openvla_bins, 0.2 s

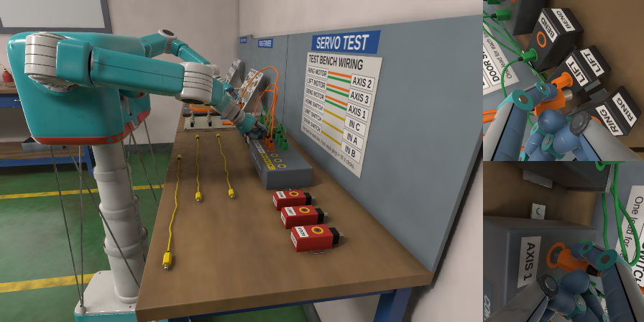R 80 -100 1111, 68 48 55, 72 -29 -63, 0, tips 0 26 78, 19 0 126, 0 20 126, 16 0 92. L -25 -257 1307, 58 81 -10, -81 58 -1, 0, tips 0 -26 79, 17 0 126, 0 -19 126, 15 0 92. Base. Camera 1256, 0 -92 -39

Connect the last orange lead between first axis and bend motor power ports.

127 129 128 128 128 128 0 128 128 128 128 128 128 128 128 128 128 128 128 128 128 128 128 128 128 0 128 128 128 128 128 128 128 128 128 128 128 128 128 128 128
